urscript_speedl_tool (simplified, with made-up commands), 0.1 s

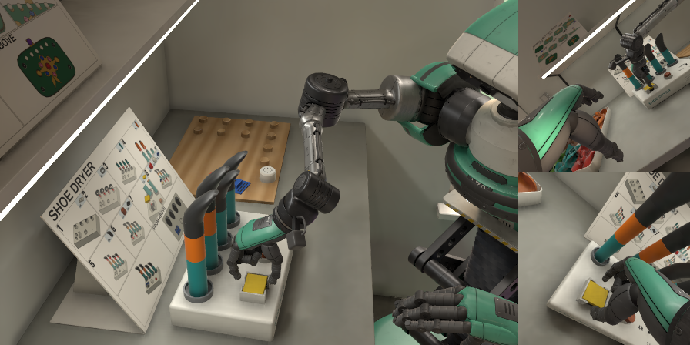R -3 710 743, 1 100 -1, -98 1 20, 34, tips 15 13 124, 15 80 125, 6 43 74, -10 40 66, -21 39 60. L 252 605 520, -59 79 18, 75 62 -24, 96, tips 15 12 123, 21 -106 124, 4 -106 125, -13 -107 122, -28 -104 102. Base. Camera 806, 0 54 84, 100 -1 0

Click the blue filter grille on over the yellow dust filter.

right: speedl(in_tool([-0.116, -0.016, -0.081, 0.00, 0.00, 0.00]), a=5)
right: rq_move(164)
right: set_thumb([0.000, 0.000, 0.000])
right: set_index([0.000, 0.000, 0.000])
right: set_middle([0.000, 0.000, 0.000])
right: set_ring([0.000, 0.000, 0.000])
right: set_little([0.000, 0.000, 0.000])
left: speedl(in_tool([0.000, 0.000, 0.000, 0.00, 0.00, 0.00]), a=5)
left: rq_move(0)
left: set_thumb([0.000, 0.000, 0.000])
left: set_index([0.000, 0.000, 0.000])
left: set_middle([0.000, 0.000, 0.000])
left: set_ring([0.000, 0.000, 0.000])
left: set_little([0.000, 0.000, 0.000])
set_base([0.000, 0.000, 0.00])
